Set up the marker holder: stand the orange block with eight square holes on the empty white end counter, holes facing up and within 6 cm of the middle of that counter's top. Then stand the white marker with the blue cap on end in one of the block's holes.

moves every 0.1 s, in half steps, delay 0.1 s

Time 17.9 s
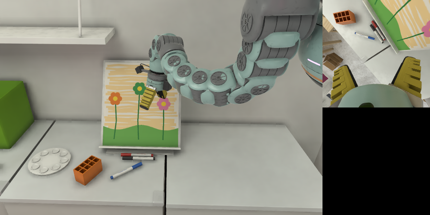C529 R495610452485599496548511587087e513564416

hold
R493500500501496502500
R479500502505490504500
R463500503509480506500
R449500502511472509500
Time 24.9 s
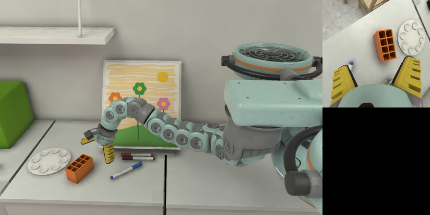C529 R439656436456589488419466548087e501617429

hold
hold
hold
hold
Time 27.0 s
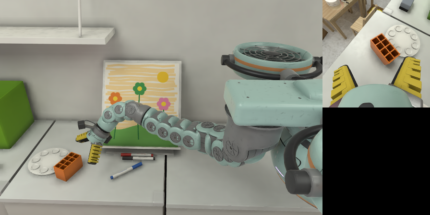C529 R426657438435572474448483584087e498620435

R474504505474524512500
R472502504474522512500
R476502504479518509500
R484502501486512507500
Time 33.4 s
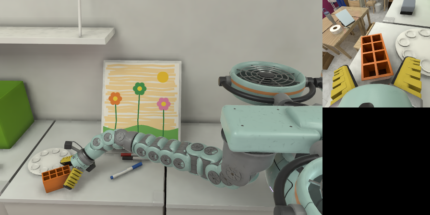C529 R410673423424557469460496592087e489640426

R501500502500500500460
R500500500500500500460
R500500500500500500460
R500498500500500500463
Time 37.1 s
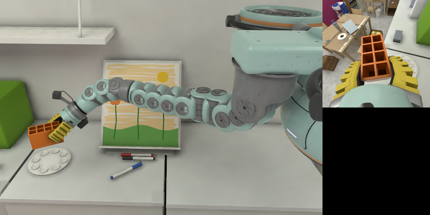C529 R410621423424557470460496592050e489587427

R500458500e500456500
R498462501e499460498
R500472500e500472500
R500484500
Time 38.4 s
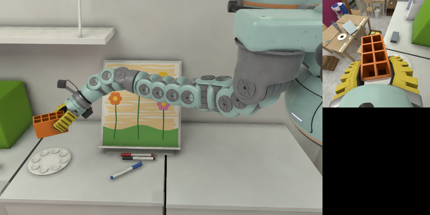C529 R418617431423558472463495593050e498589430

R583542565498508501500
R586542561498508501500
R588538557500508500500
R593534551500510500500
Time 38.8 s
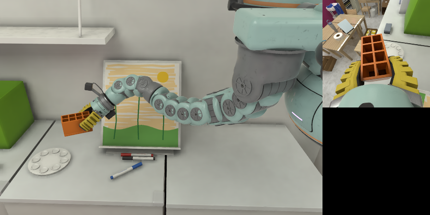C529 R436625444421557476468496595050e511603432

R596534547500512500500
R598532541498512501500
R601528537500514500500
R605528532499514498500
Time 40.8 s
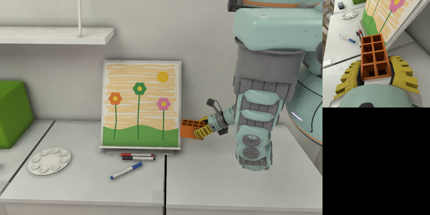C529 R546648464423557530533495594050e585629408

R609522488500534500500
R605524486500538500500
R597528484500538500500
R587530483500538500500
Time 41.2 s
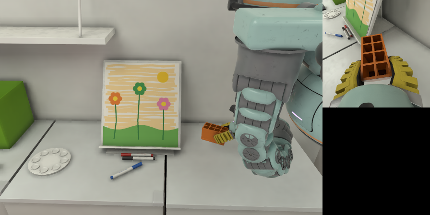C529 R568653461433557547555496583050e593629396

R578532484500538500500e511504447
R570538483500540500500e506504448
R561544484500538500500e498508453
R546552489502530499500e489516472
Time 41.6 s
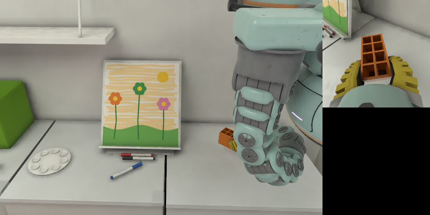C529 R584661458448557564576496565050e595630386

R527558494502520499500e486522490
R511552498500510500500
R502536499
R498518501
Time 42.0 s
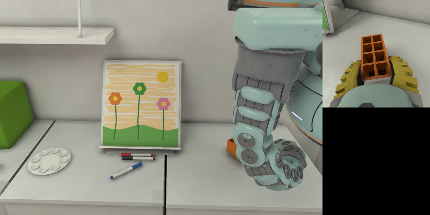C529 R589672457456557570583496555050e592634385

hold
hold
R500500500
R500500500500500500520
hold
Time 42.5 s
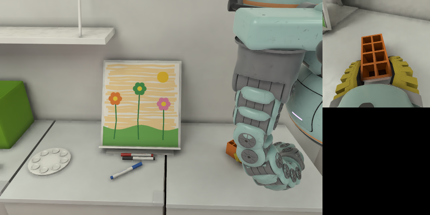C529 R589673457457557570583496555050e592634386

hold
hold
hold
hold
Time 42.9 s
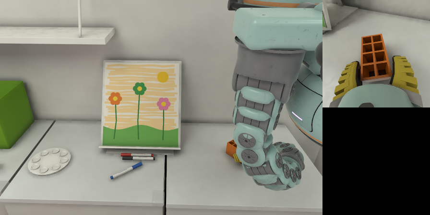C529 R589673457457557570583496555072e592634386

hold
hold
hold
hold
R506478491
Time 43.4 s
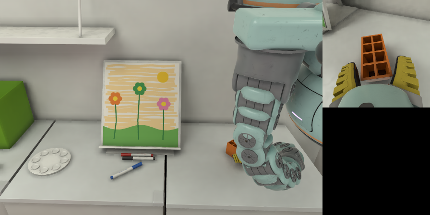C529 R589673457457557570583496555073e592634386

R510456482502498499500
R503444479504490495500e523468473
R492448484508480490500e527464480
R478464493510470486500e524470496
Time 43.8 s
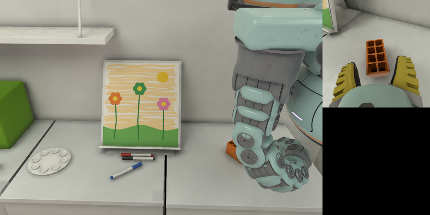C529 R589663453455557568579491560073e596628381

R471480500512466485500
R466488506513464484500
R466492506512462482500
R463494505512464482500
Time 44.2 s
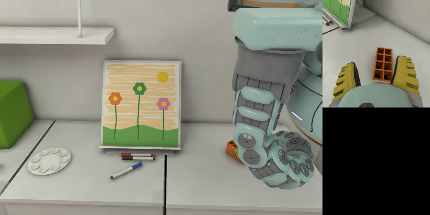C529 R583660454445558561560477576073e598626384

R464492504512464482500
R462492504513464484500
R463492505513464484500
R463494505513466484500
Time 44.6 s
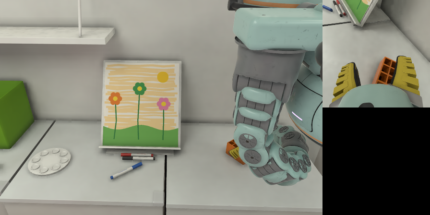C529 R575659455438559551536463586073e597626388

R466494506515466486500
R464494504515464486500
R464494504515464486500
R464494504516464487500
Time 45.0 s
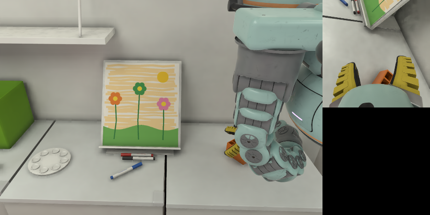C529 R568657455433561542509451587073e596625393

R466494503516466487500
R463494503516466487500
R462496501516464487500
R463496503516464487500
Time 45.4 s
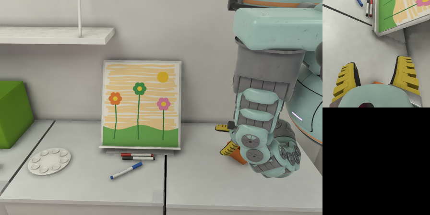C529 R560656456429563532483442580073e595625399

R463494503517464489500
R463494503517464489500
R463494503518464491500
R461494502518464491500
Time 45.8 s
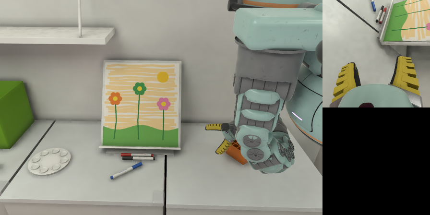C529 R553655457428566521460435565073e592624405

R461494502518464491500
R462494501518464491500
R463496503519466492500
R462496501519466492500
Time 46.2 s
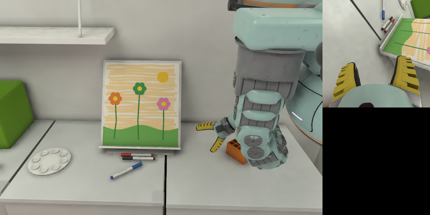C529 R545654457428568512442431543073e589624411

R461496499517464493500
R463496498517464493500
R463496498517464493500
R463496498520464494500
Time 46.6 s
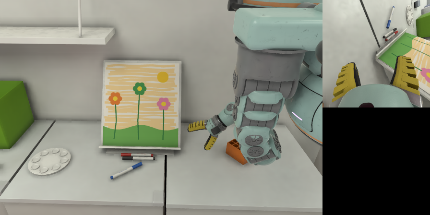C529 R537654456429571502431430518073e584623416

R461494499520464494500e484486527
R461496499518464495500e484484527
R461496499519464497500e477488527
R463498498518464498500
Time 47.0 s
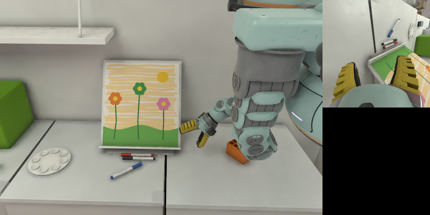C529 R529653456432573494428432489073e580621422

R462498496518464498500
R462498496519466497500
R462500496519466497500e475488521
R462500496519464497500e475484524
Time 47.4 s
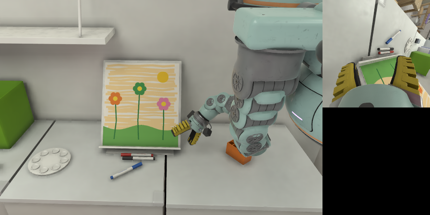C529 R521653455436576488432437463073e574619427

R462498496519464500500
R461498495519464500500
R462502494519464500500
R462504494519464500500
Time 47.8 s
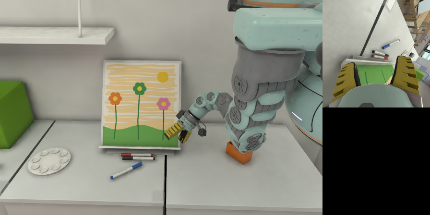C529 R513653454440578482445444438073e567618431

R462504494519464500500
R462504494519464500500
R461504492519464500500
R463506491518464502500
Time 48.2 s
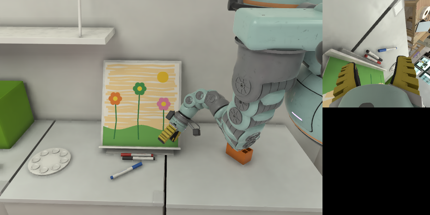C529 R506654453446581478464453419073e559617433

R461506492518464502500
R464506493518464502500
R464506493520464501500
R465508490517464501500
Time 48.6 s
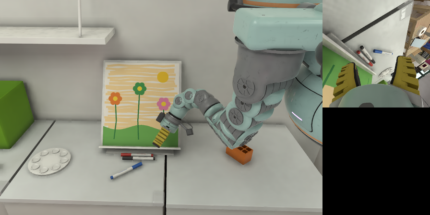C529 R498655451450583475487465407073e551616435

R463508488517464501500
R465508490518464502500
R465508490518464502500
R465506490518464502500
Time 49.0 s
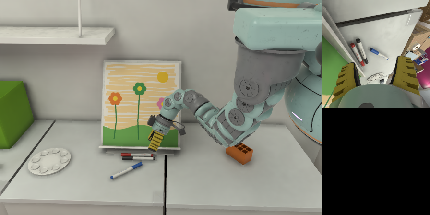C529 R491657449456586473513476404073e543615435

R465506490518464502500
R469508489518464502500
R469508489518464502500
R469506489519464504500
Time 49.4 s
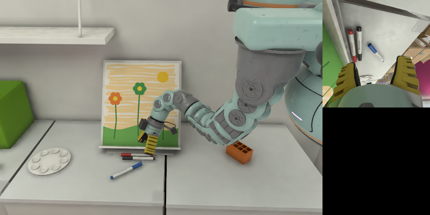C529 R484658447462589474538489408073e534614434

R469504489518464502500
R476504492516470502500
R481502493511478502500
R491502497
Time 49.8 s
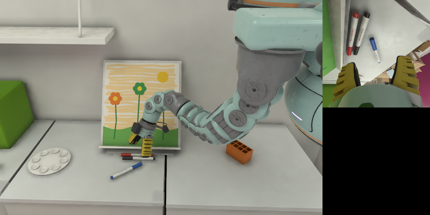C529 R479659445465591475557500418073e528613432

hold
R501500502500500500500
hold
hold
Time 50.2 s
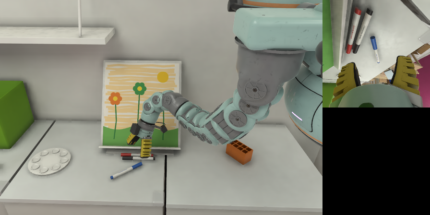C529 R478659445466591476558500419073e528613432

R495516496500500500460
R488530493500500500460
R485538488500500500460
R483536489
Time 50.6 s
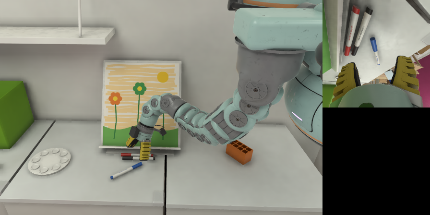C529 R476664444466591475558500419070e526615431

R483540489500502500460
R486540490500502500465
R486538490
R487538492
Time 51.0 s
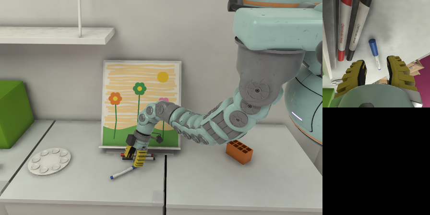C529 R473672442466591475558500418038e522617429

R487532492
R491524494
R495512496
hold
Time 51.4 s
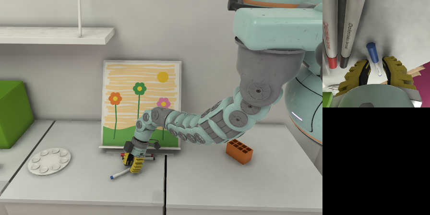C529 R471678441466591475558500418029e519618427

hold
hold
R498502501500500500479
R498504501
R500504500
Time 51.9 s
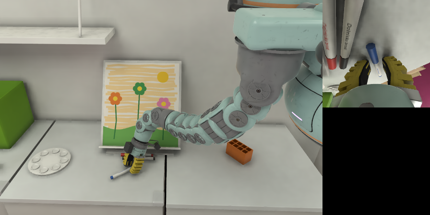C529 R471678441466591476558500418029e518618427

R502504499
R500504500
hold
hold
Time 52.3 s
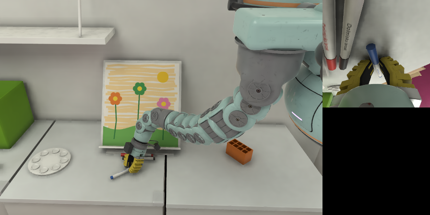C529 R471678441465591476558500418013e518618427

hold
R502506499500500500496
hold
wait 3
R502500499
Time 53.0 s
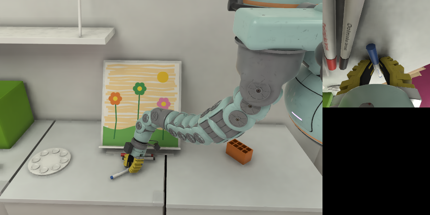C529 R471678441465591476558500418013e518618427

R502488499e497480499
R500468500500500500504e497462499
R497450502e498452501
R500450500e501454502
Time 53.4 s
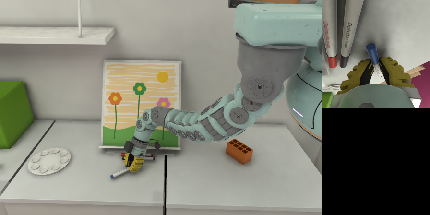C529 R471674441465591476558500418013e518612427

R499458498e499454498
R499472498e496466501
R500488500500500500506
hold
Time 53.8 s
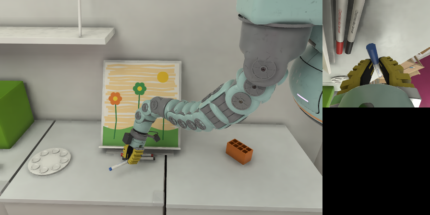C529 R471666440465591476558500418013e518605427

hold
hold
R500500500
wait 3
R521498510506498494500
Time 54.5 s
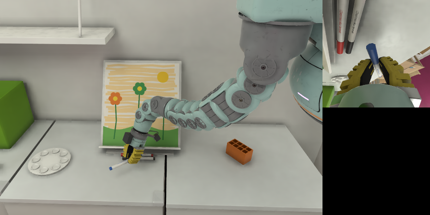C529 R471666441465591476558500418013e518606427

R546494522514498488500
R575492534521496481500
R593490539525494476500
R605486546530494473500
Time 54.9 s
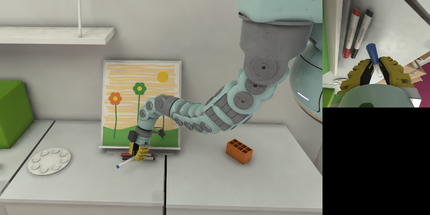C529 R482665445474596486560504420013e528607427

R610484543530494473500
R610484540530496473500
R611484537530496473500
R611482534532496472500
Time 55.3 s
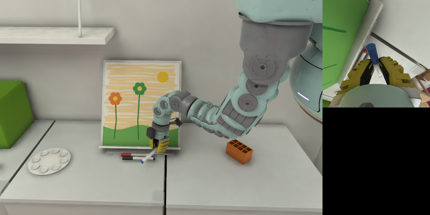C529 R504661454492599507564510424013e543607426

R612480532532496472500
R612478529532498472500
R612478525529498471500
R610476521528498470500e561496477
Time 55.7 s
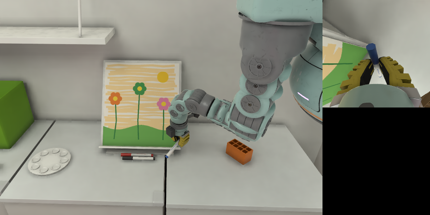C529 R526657460510595529568515428013e558604424

R611476516528498470500e556510465
R609472512528500470500e554512458
R608470508528502467500e550510455
R605466503527502465500e545512451
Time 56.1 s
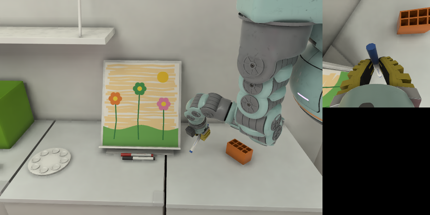C529 R548651463528584547572514432013e569605416

R603466497525502465500e540516445
R602462495523504466500e536518443
R600462492523506466500e533520440
R601464486524506463500e533518440
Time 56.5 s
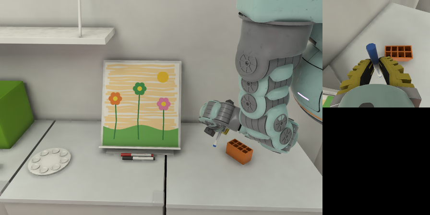C529 R568644462546566560574509433013e576609405

R597468484522506464500e532514443
R581474485516504470500e527510454
R560482489512504478500e520506468
R533496492508504487500
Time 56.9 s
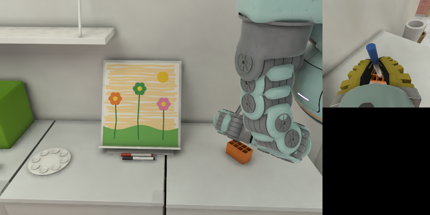C529 R586638460561545565573502431013e582611395

R512508497504502495500
R500514500
R498512501
R498508501
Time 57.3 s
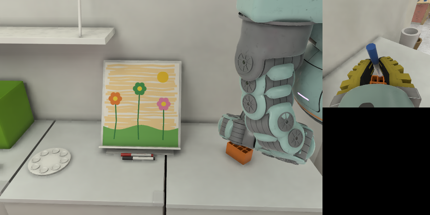C529 R589639459563541566572501431013e582612395

hold
hold
hold
R497514495
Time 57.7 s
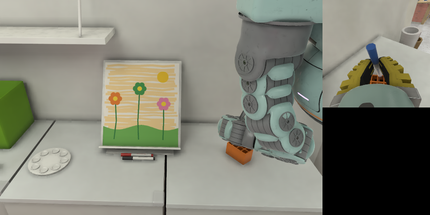C529 R588640459563541566572501431013e582612395

R493526493
R494526494
R494516499
R497514499
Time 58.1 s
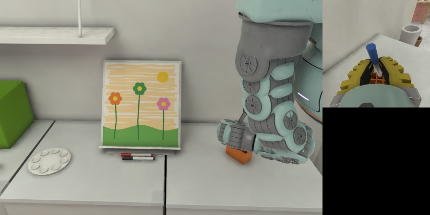C529 R588644458563541566572501430013e582614395

R500516500
hold
R500504500
hold
